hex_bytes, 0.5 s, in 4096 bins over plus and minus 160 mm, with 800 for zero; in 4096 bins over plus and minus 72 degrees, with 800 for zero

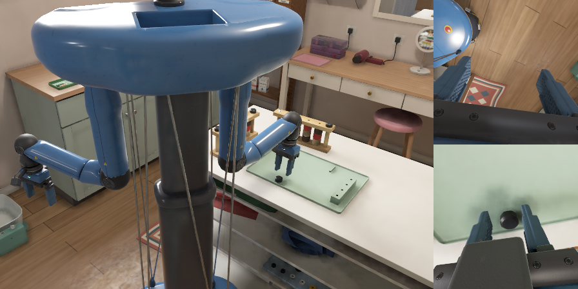R 293 922 1325, -6 100 -6, 73 0 -68, 45. L -623 904 1103, 0 100 0, -90 0 43, 94. Base. Camera 1768, 1 52 86, 100 -2 0

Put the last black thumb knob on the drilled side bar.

7168028EB8007C87FF87D800800800800800800000800800800
